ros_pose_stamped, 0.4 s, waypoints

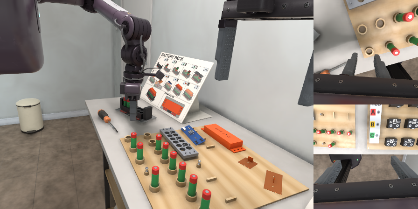R 363 -362 333, 0 0 -100, 0 -100 0, 110. L 401 102 103, 0 0 -100, -50 -87 0, 36. Base. Camera 118 -520 389, 49 81 -34, 86 -50 5
right_pose: {position: {x: 0.3631, y: -0.3616, z: 0.3332}, orientation: {x: -1.000, y: 0.000, z: 0.001, w: 0.001}}
right_gripper: {position: 0.1100}
left_pose: {position: {x: 0.4007, y: 0.1017, z: 0.1033}, orientation: {x: -0.966, y: 0.259, z: -0.001, w: 0.002}}
left_gripper: {position: 0.0358}
base: {forward: 0.0000, left: 0.0000, turn_left: 0.000}

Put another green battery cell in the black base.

right_pose: {position: {x: 0.3632, y: -0.3626, z: 0.3328}, orientation: {x: -1.000, y: 0.000, z: 0.001, w: 0.001}}
left_pose: {position: {x: 0.3743, y: 0.0292, z: 0.1030}, orientation: {x: -0.966, y: 0.259, z: -0.001, w: 0.000}}
